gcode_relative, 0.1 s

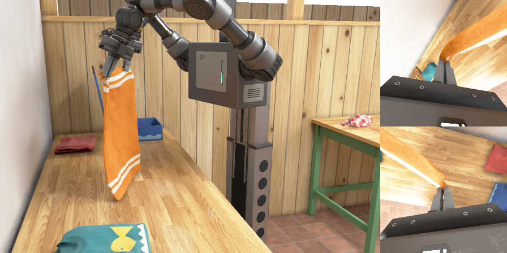R 458 -171 473, 26 -4 -97, 8 -99 7, 5. L 623 29 474, 42 -8 -91, -91 -10 -41, 4. Base. Camera 1099 1218 590, -56 -79 -24, -82 57 0

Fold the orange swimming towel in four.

T1 G91 G1 X0.0 Y0.0 Z0.0 A0.0 B0.0 C0.0 S2.9
T2 G91 G1 X0.0 Y0.0 Z0.0 A0.0 B0.0 C0.0 S0.0
